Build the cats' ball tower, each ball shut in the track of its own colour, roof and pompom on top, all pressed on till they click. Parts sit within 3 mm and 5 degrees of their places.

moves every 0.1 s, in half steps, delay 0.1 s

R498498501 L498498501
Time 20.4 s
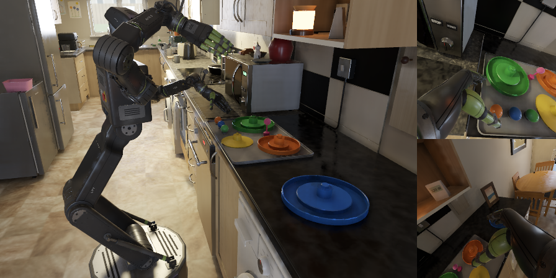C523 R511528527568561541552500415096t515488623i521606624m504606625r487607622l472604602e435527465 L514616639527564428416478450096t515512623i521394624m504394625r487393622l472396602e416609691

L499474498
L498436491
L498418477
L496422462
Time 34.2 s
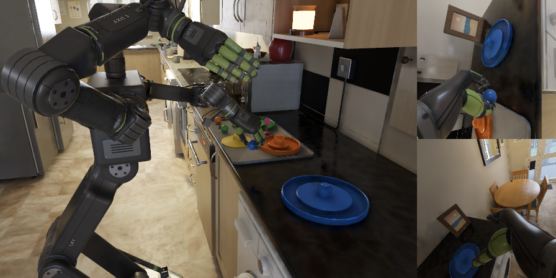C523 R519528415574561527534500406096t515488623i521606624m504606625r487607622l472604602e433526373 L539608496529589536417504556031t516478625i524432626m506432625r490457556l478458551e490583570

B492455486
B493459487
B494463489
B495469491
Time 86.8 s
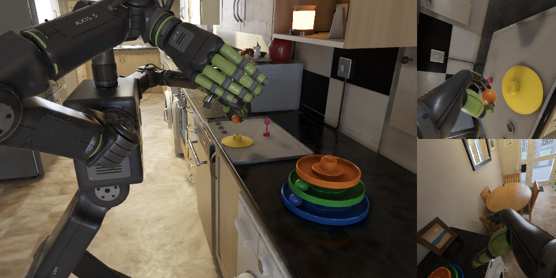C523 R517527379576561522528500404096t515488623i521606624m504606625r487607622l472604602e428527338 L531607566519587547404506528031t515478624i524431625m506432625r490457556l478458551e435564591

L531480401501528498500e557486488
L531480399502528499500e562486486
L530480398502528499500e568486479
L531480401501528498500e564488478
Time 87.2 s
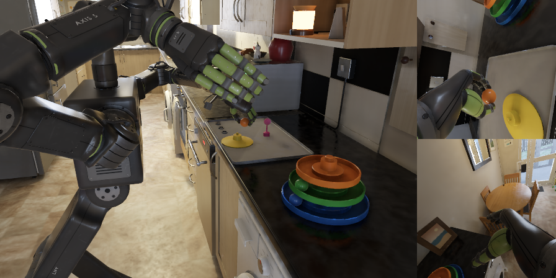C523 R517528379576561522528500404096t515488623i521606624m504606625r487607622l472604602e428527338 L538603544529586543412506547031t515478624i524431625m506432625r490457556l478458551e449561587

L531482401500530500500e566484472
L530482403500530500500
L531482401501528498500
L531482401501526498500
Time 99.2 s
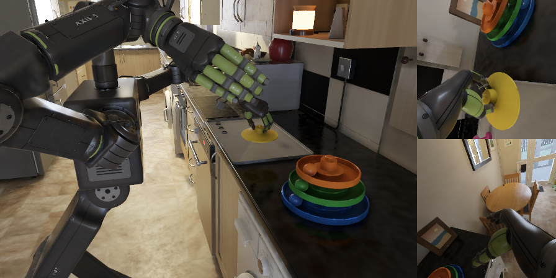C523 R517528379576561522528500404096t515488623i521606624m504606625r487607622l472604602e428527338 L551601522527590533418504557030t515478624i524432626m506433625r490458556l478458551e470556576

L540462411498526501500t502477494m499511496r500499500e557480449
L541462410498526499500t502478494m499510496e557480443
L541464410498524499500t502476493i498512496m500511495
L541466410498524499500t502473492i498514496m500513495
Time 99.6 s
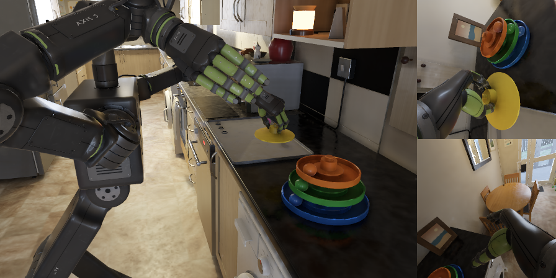C523 R517528379576561522528500404096t515488623i521606624m504606625r487607622l472604602e428527338 L561593502532591526431503572030t515478624i524432626m506433625r490458556l478458551e483552563

L541466408498524499500t503470490i498515495
L541470410498522499500
L541472410496520499500m500513495
L541476408498520499500m500514494e540498413
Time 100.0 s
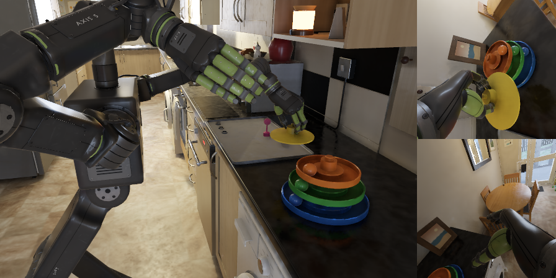C523 R517528379576561522528500404096t515488623i521606624m504606625r487607622l472604602e428527338 L571587481535592520444504583030t515477624i524432625m506433625r490457556l478458551e494551546

L544480406498518499500e537494402
L543488408498514499500
L541498408498508499500
L533508422499504498500
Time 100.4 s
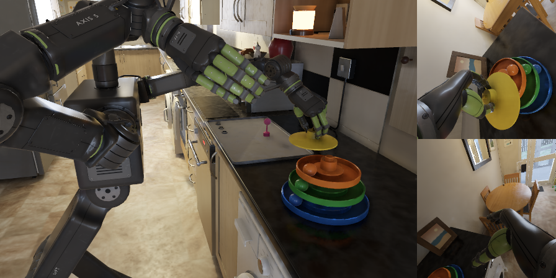C523 R517528379576561522528500404096t515488623i521606624m504606625r487607622l472604602e428527338 L580584463537592514454505589030t515477624i524432625m507433625r490457556l478458551e500551529

L526512441
L517512467501500498500
L505504489
Lt502474492i498514496m499512495r500499499l500500499
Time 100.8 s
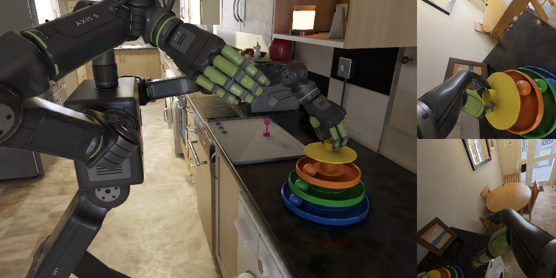C523 R517528379576561522528500404096t515488623i521606624m504606625r487607622l472604602e427526338 L587587448537592514456505590030t515477624i524432625m507433625r490457556l478458551e502554511

Lt501479494i499511497m499510496
hold
hold
hold
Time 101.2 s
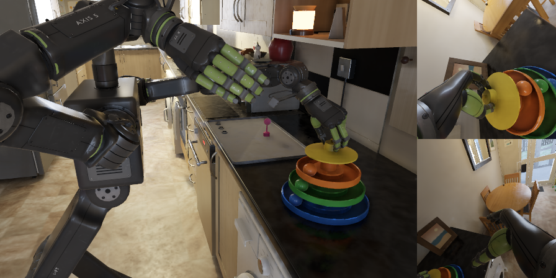C523 R517528379576561522528500404096t515488623i521606624m504606625r487607622l472604602e428527338 L587587449537592513456505589030t515477624i524432625m506433625r490457556l478458550e502554511

L495496503
hold
L495496503
hold
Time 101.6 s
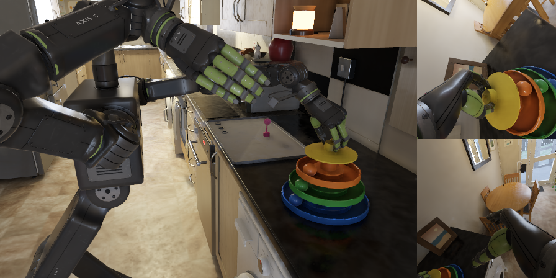C523 R517528379576561522528500404096t515488623i521606624m504606625r487607622l472604602e428527338 L587587449537592513456505589030t515477624i524432625m506433625r490457555l478458550e502554511

hold
L499500504
L499504504
L499508504
L497510503
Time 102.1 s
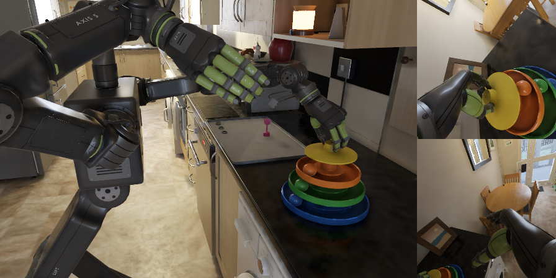C523 R517528379576561522528500404096t515488623i521606624m504606625r487607622l472604602e428527338 L587588449537592513456505589030t515477624i524432625m506433625r490457555l478458550e502555512

L497510503
L498508501
L496506501
L496506501
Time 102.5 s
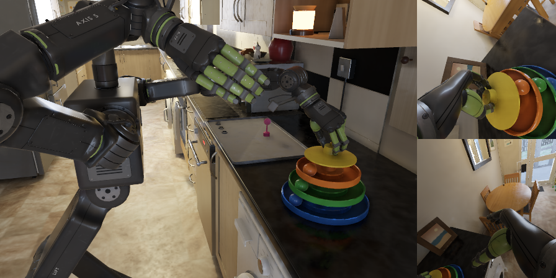C523 R517528379576561522528500404096t515488623i521606624m504606625r487607622l472604602e428527338 L587590449537592513456505589030t515477624i524432625m506433625r490457555l478458550e502556512

hold
hold
hold
hold
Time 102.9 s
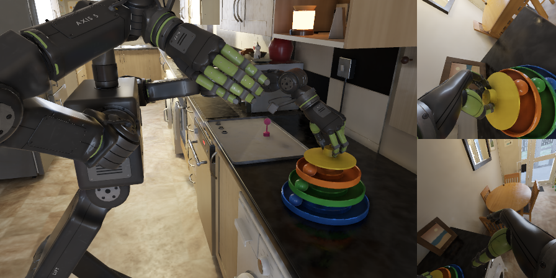C523 R517528379576561522528500404096t515488623i521606624m504606625r487607622l472604602e428527338 L587591449537592513456505589030t515477624i524432625m506433625r490457555l478458550e502556512

hold
L497496503
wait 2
L497502503
L497508503
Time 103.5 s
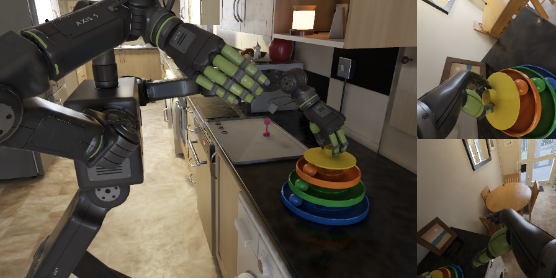C523 R517528379576561522528500404096t515488623i521606624m504606625r487607622l472604602e428527338 L587591449537592513456505589030t515477624i524432625m506433625r490457555l478458550e502556513

L497510503
L499508504t502477494i498512497
L499510504t502475493i497513497m500512496
L499512504t503472492i497515496m500514495
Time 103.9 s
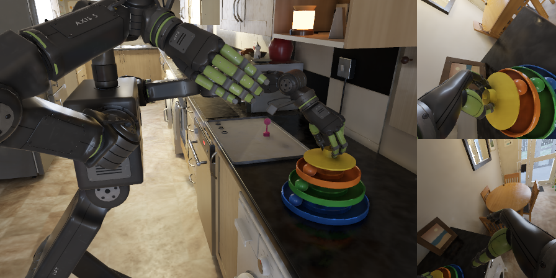C523 R517528379576561522528500404096t515488623i521606624m504606625r487607622l472604602e428526338 L587592449538592513456505589030t515477624i524432625m506433625r490457555l478458550e503557513

Lt503470490m500514494
hold
Li498516495
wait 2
L499506504
L497500503
L497494503
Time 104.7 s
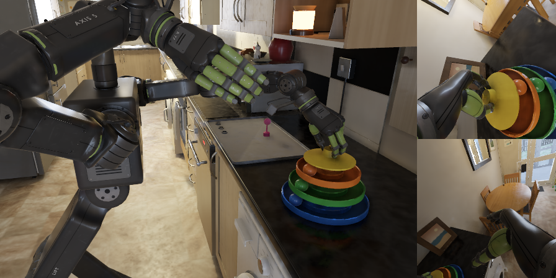C523 R517528379576561522528500404096t515488623i521606624m504606625r487607622l472604602e428527338 L587592449538592513456505589030t514477624i523432625m506432625r490457555l478458550e503557513

L497492503
L497492503t503474492i498514496m500513495
Lt503472492i498515496m499514495
L497492503t503471490i498516495m499515494
hold
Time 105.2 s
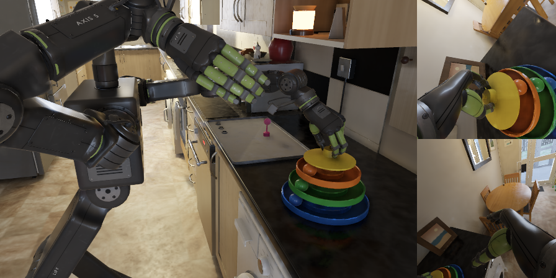C523 R517528379576561522528500404096t515488623i521606624m504606625r487607622l472604602e427526338 L587592449537592513456505590030t515477624i524432625m506432625r490457555l478458550e502557513

Lt502478494i498512497m500511496
L496496501t500492499i499504499m500504499
L496498501t500501500i500499500m500499500
L497496503t500503500i500497500m500497500
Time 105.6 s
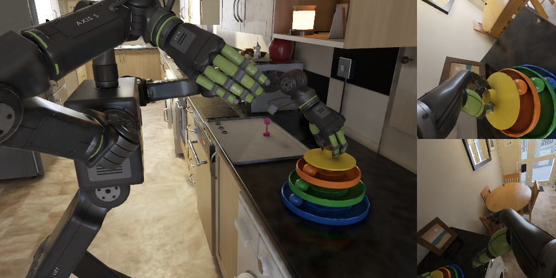C523 R517528379576561522528500404096t515488623i521606624m504606625r487607622l472604602e427526338 L587592449537592513456505590032t515478624i524431626m506432626r490457555l478458550e502557513

L497494503t500505500i500495500m500495500
L496490501t500514499i500486499m500485499r500502504l501502504
L495486503t500510500i500487500m500487500l500501503e499486496
L495470511i500492500m500492500r500502507l501502506
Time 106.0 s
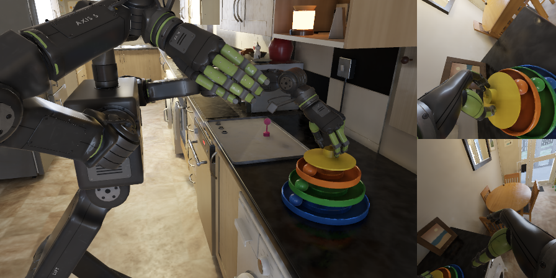C523 R517528379576561522528500404096t515488623i521606624m504606625r487607622l472604602e428527338 L587590449537592513456505589055t515489624i524418625m506419625r490458559l478460553e502555513

L495452528500496500500i500499500r500500504l500501503
L489444555501492498500r500500502
L484446583501488498500t500499500r500500502l500500502
L482462599502484499500r500500502
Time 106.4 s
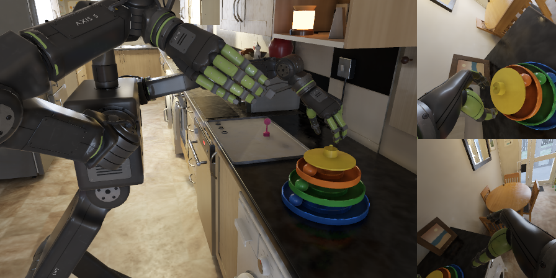C523 R517528379576561522528500404096t515488623i521606624m504606625r487607622l472604602e428527338 L585579460538591516451505587058t515490624i524417625m506417626r490459562l478461557e500549523

L482478605502482499500e478476581
L482490607502480499500r500500502l501500502
L482498607502480499500
L480506606502478499500
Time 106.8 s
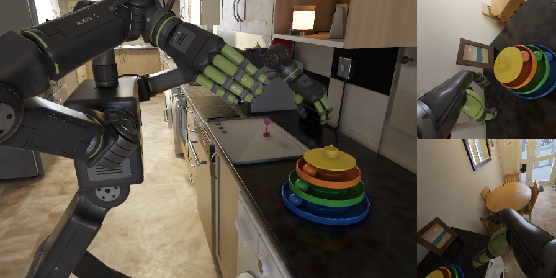C523 R517528379576561522528500404096t515488623i521606624m504606625r487607622l472604602e428527338 L581577484536590523439504579057t515489624i524417625m506417626r490459565l479461559e495546542

L482510607502478499500r500501501
L482512605504478499500e465498561
L482516605504476499500e462498558
L482518605502476499500e462504556
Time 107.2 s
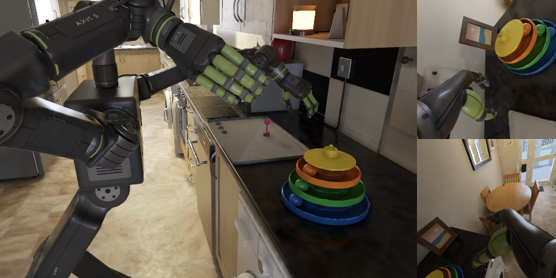C523 R517528379576561522528500404096t515488623i521606624m504606625r487607622l472604602e428527338 L578580507533589531426504567057t515489624i524417625m506417626r490460566l479461559e487547556

L482520605503476497500e461508554
L482524605505476497500e462510548
L482526605504478499500e461514545
L483526603502478499500e462516542
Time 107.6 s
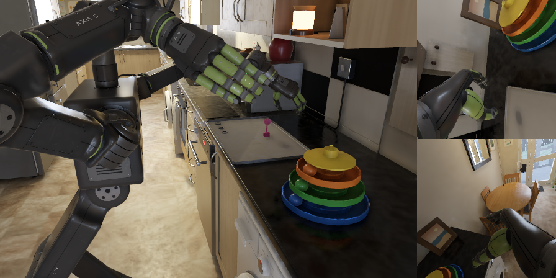C523 R517528379576561522528500404096t515488623i521606624m504606625r487607622l472604602e428527338 L574585530528588539415504553057t515489624i524417625m506417626r490460566l479461559e478549567

L482528605503478497500e462518540
L483530603502480499500e463518536
L483532601502482499500e464518532
L483534603502482499500
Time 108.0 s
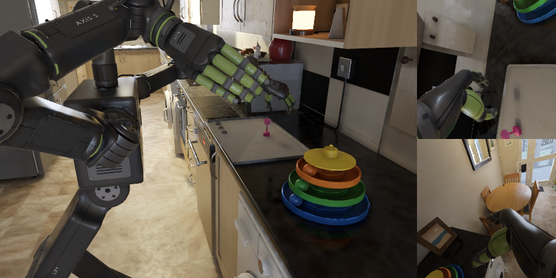C523 R517528379576561522528500404096t515488623i521606624m504606625r487607622l472604602e428527338 L570592553523587544408504540057t515489624i524417625m506417626r490460566l479461559e470553575

L483536601502484499500
L484536597502490499500
L485538593
L486534575500498500500
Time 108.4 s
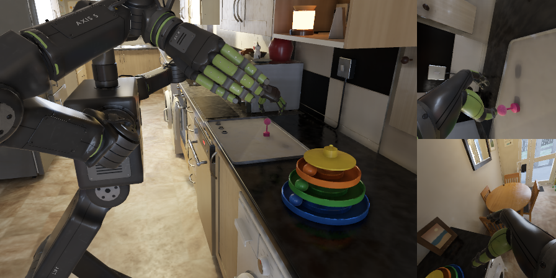C523 R517528379576561522528500404096t515488623i521606624m504606625r487607622l472604602e428527338 L567601575520586547405504532057t515489624i524417625m506417626r490460566l479461559e462559581

L490528553e483508510
L495514528
hold
hold
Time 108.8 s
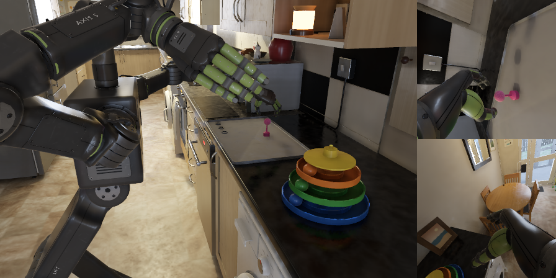C523 R517528379576561522528500404096t515488623i521606624m504606625r487607622l472604602e428527338 L566605583520586547405504532057t515489624i524417625m506417626r490460566l479461559e460560582

hold
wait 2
L499498498
L499498496
hold
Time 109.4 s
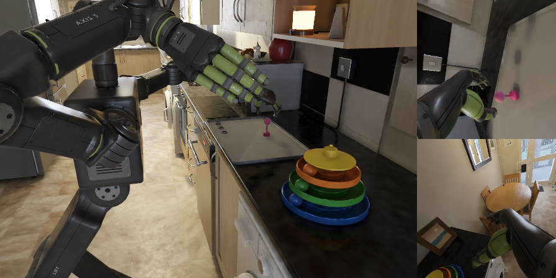C523 R517528379576561522528500404096t515488623i521606624m504606625r487607622l472604602e428527338 L566605582520586547405504531057t515489624i524417625m506417626r490460566l479461559e460560582

hold
hold
L500520506
L503540511
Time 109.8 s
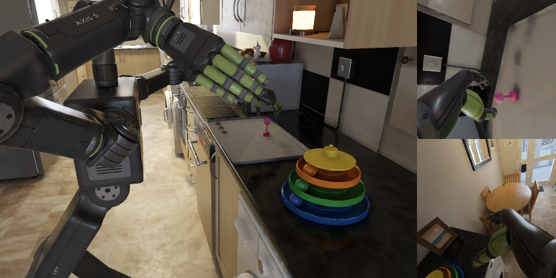C523 R517528379576561522528500404096t515488623i521606624m504606625r487607622l472604602e428527338 L566607583520586547405504532057t515489624i524417625m506417626r490460566l479461559e460561582

L504546509
L503536505
L499520502
hold
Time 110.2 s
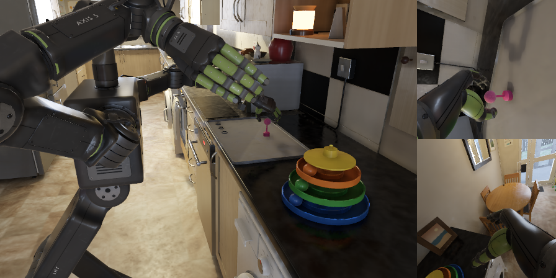C523 R517528379576561522528500404096t515488623i521606624m504606625r487607622l472604602e428527338 L567615584519586547405504532057t515489624i524417625m506417626r490460566l479461559e461564582

hold
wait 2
L498498499t500495500i500505500m500505500
hold
Lt500495500i500505500m500505500
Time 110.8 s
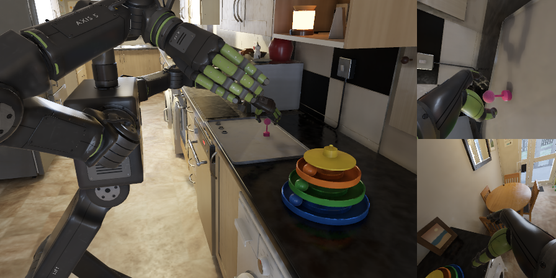C523 R517528379576561522528500404096t515488623i521606624m504606625r487607622l472604602e428527338 L567615584520586547405504532053t515487624i524419625m506420626r490460566l479461559e461564582

Lt500496500i500505500m500505500
Lt500496500i500505500m500506500
Lt500496500i500505500m500506500
Lt500496500i500505500m500506500
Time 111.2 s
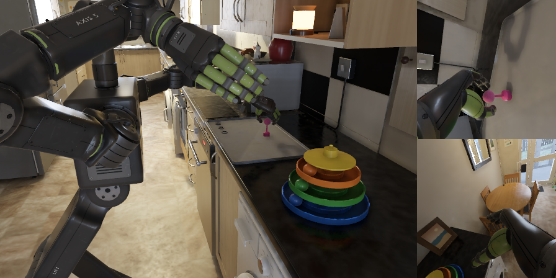C523 R517528379576561522528500404096t515488623i521606624m504606625r487607622l472604602e428527338 L567615584519586547405504532041t515482624i524426625m506426626r490460566l479461559e461564582

Lt500496500i500505500m500506500
Lt500496500i500505500m500506500
Lt500496500i500505500m500506500
Lt500496500i500505500m500506500
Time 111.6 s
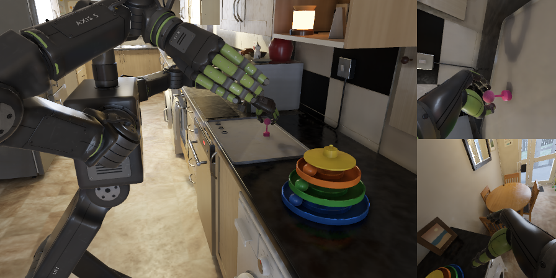C523 R517528379576561522528500404096t515488623i521606624m504606625r487607622l472604602e428527338 L567615584519586547405504532030t515478624i524432625m506434626r490460566l479461559e461564582

Lt500496500i500505500m500506500
L498496499t500501500i500505500m500500499
L498490499t500493498i500502499m500504498
L498482499t501480495i499507498m500509496r500500497l500500498
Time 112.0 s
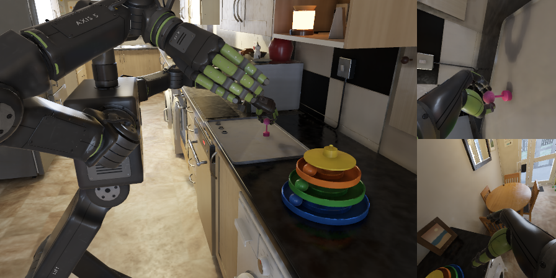C523 R517528379576561522528500404096t515488623i521606624m504606625r487607622l472604602e428527338 L566615584519586547405504532027t515478625i524436626m506437626r490460566l479461559e461564582

L498470499t502475493i498508497m500511496
L498460499i498509497r500500497l501500497
L499456498i498511497m499512495r500500497
L499458498r500500497l501499498
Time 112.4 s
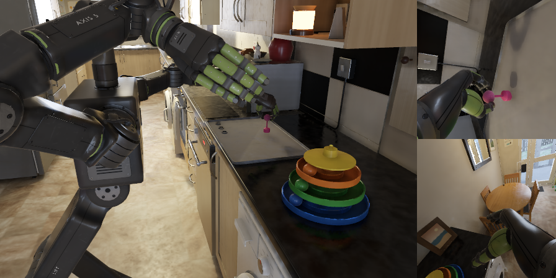C523 R517528379576561522528500404096t515488623i521606624m504606625r487607622l472604602e428527338 L566608584519586547405504531023t515475624i524436625m507437625r490460563l479461557e460561582

L498474499r500500497l500500498
L500490500
Lr500499497l500500498
hold
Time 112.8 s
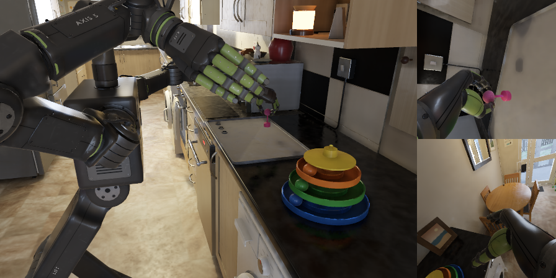C523 R517528379576561522528500404096t515488623i521606624m504606625r487607622l472604602e428527338 L566604584520586547405504532023t515475624i524436625m506437625r490460560l479461555e461560582

L498498499
Lr500499498l500499498
L501492482
L505484452501504498500e508486494
L509476422500508500500r499499499l500499499e520480487
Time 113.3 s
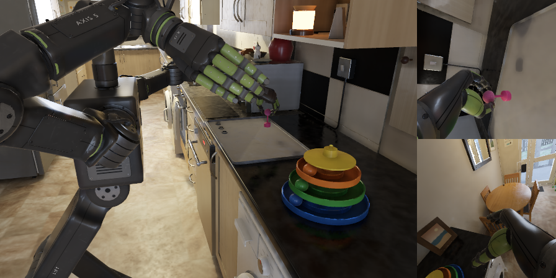C523 R517528379576561522528500404096t515488623i521606624m504606625r487607622l472604602e428527338 L567603581520586547405504532023t515475624i524436625m506437625r490459557l478459552e462559581

L511470406500512500500e527482483
L512464400500516500500e528482481
L512462402500520500500e529482479
L511462404499522502500e531482475
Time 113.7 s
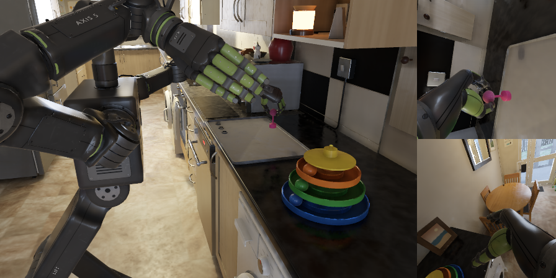C523 R517528379576561522528500404096t515488623i521606624m504606625r487607622l472604602e428527338 L570597561525586545409505542023t515475624i524436625m506438625r490458556l478458551e467555577

L510462403499522502500e532482473
L510460403500522500500e533482471
L510462403500524500500e534482468
L511462404498526501500e535480464
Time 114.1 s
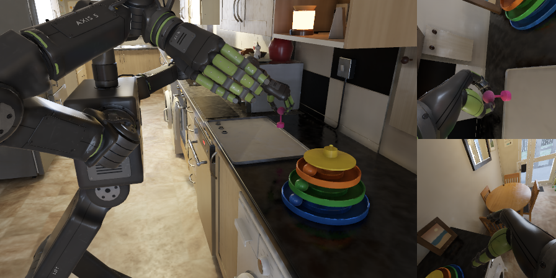C523 R517528379576561522528500404096t515488623i521606624m504606625r487607622l472604602e428527338 L573589539531586540418504556023t515475624i524436625m506438625r490458556l478458551e475551571

L511460404498526501500
L511462404500526500500
L511464406500524500500
L511464404498524499500
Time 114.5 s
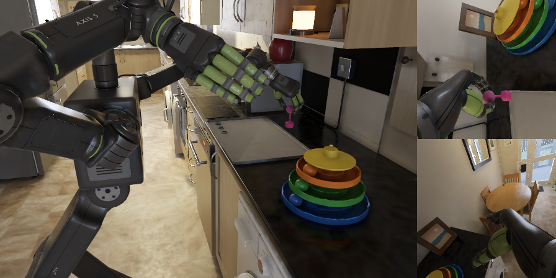C523 R517528379576561522528500404096t515488623i521606624m504606625r487607622l472604602e428527338 L576581517538586533430503572023t515475624i524436625m506438625r490458556l478458551e483548561

L510462401498526499500e535482445
L510466403500524500500
L511466404500524500500
L512470402500522500500
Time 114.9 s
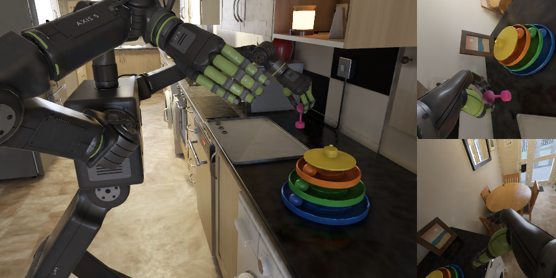C523 R517528379576561522528500404096t515488623i521606624m504606625r487607622l472604602e428527338 L580573495543587526444503583023t515475624i524436625m506438625r490458556l478458551e491545548

L512472402498520499500t502476493i498511496r500499499
L510474401498520499500t501478494m500511496e528490420
L510478401500518500500t502476493e523488413
L512484402500512500500t502473491i498513496m500513495e519494406
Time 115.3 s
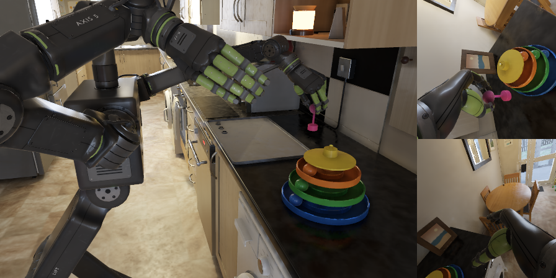C523 R517528379576561522528500404096t515488623i521606624m504606625r487607622l472604602e428527338 L583569475545587519457503590023t515475624i523436625m506438625r490457556l478458551e496543535

L511492404498506499500t502470490i498514495m500514494e516498403
L508500415499504498500t503469489i498515495m499515493
L505504435
L504506464501500498500t502472490i498513495m499514494
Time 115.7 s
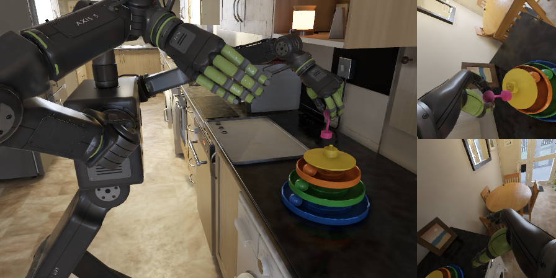C523 R517528378576561522528500404096t515488623i521606624m504606625r487607622l472604602e428526338 L586567452546587515463503593022t515474624i524436625m506438626r490457556l478458551e500543512

L499500487t501478494i498511497m501511496
hold
hold
L498498501t502478493
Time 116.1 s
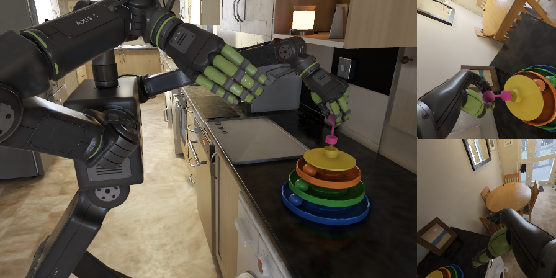C523 R517528379576561522528500404096t515488623i521606624m504606625r487607622l472604602e428526338 L586568449547587516463503593023t515475624i524436625m507437626r490457556l478458551e500543509

hold
hold
hold
hold
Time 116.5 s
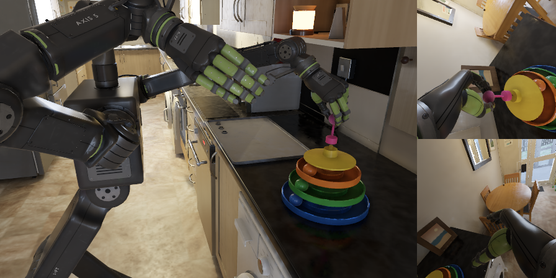C523 R517528379576561522528500404096t515488623i521606624m504606625r487607622l472604602e428526338 L587568448547587516463503593023t515475624i524436625m507437626r490457556l478458551e500543509

L496496507
hold
hold
L496498501
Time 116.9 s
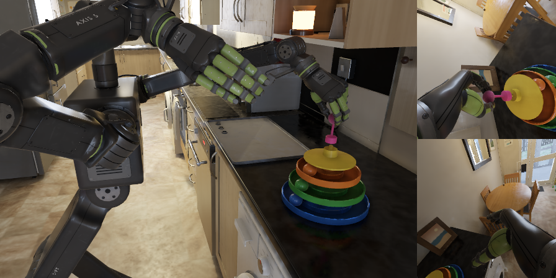C523 R517528379576561522528500404096t515488623i521606624m504606625r487607622l472604602e428526338 L587568449547587516463503593023t515475624i524436625m507437626r490457556l478458551e500543510

hold
hold
L498500501501500496500
L498504501500500494500
L498510501
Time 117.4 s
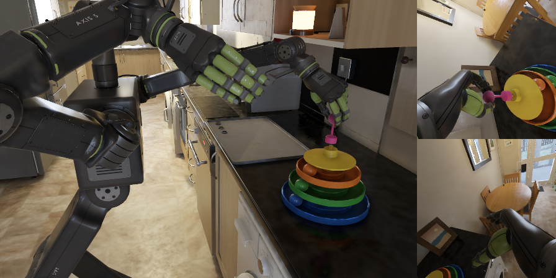C523 R517528379576561522528500404096t515488623i521606624m504606625r487607622l472604602e428526338 L587568449548586516463503593023t515475624i524436625m507437626r490457556l478458551e500543510

L497512503
L495510503
L496508501
L498506501
